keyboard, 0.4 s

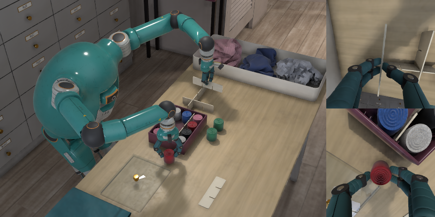R -5 1214 1245, 2 100 0, 98 -2 19, 39, tips 0 -29 145, 12 28 146, -12 26 147. L 195 1168 1710, 7 99 13, -48 15 -87, 0, tips 0 10 145, 12 -5 147, -12 -6 146. Base. Camera 1262, -1 62 79, 100 2 0

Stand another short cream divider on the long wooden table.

R> f2 x15 thumb 0 -3 1 index 0 2 1 middle 0 2 1 L> d2 r7 s2 q1
